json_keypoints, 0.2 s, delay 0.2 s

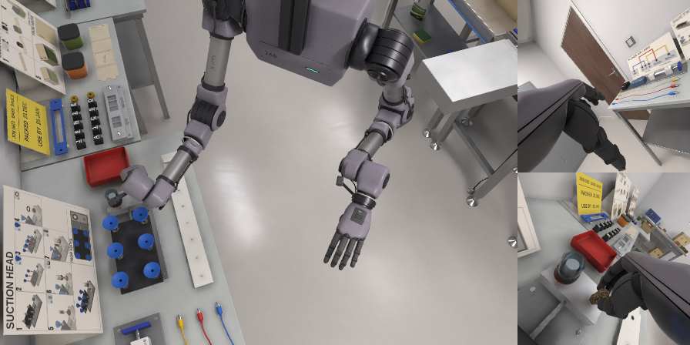R 461 -366 82, 0 0 -100, -55 -83 0, 11, tips 8 33 124, 22 59 125, 5 60 125, -12 43 56, -28 40 51. L 400 300 221, 50 0 -86, -86 0 -50, 96, tips 15 12 123, 26 -105 124, 5 -106 125, -16 -106 122, -40 -102 103. Base. Camera 847 281 1306, -45 -22 -87, -46 89 1
{"right": {"points": [460.5, -365.9, 201.7, 469.4, -353.4, 81.6, 452.0, -379.4, 81.7], "thumb": [8.4, 33.1, 123.6], "index": [21.5, 58.9, 124.7], "middle": [5.0, 59.8, 124.8], "ring": [-11.7, 42.5, 56.0], "little": [-27.6, 39.7, 51.3]}, "left": {"points": [339.5, 300.5, 324.7, 349.6, 300.1, 191.8, 449.9, 300.4, 250.1], "thumb": [15.0, 12.0, 123.1], "index": [25.9, -105.4, 124.4], "middle": [5.0, -106.2, 125.3], "ring": [-16.1, -106.4, 121.7], "little": [-39.7, -102.0, 103.2]}, "base": [0.0, 0.0, 0.000]}

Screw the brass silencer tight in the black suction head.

{"right": {"points": [459.1, -365.8, 201.7, 466.4, -354.7, 81.7, 451.5, -377.2, 81.7], "thumb": [8.8, 32.8, 123.9], "index": [21.6, 58.8, 124.9], "middle": [5.0, 60.4, 125.3], "ring": [-11.7, 42.9, 55.6], "little": [-27.5, 40.1, 50.9]}, "left": {"points": [338.6, 300.6, 324.5, 348.6, 300.2, 191.6, 448.9, 300.4, 249.7]}, "base": [-0.1, 0.2, 0.000]}
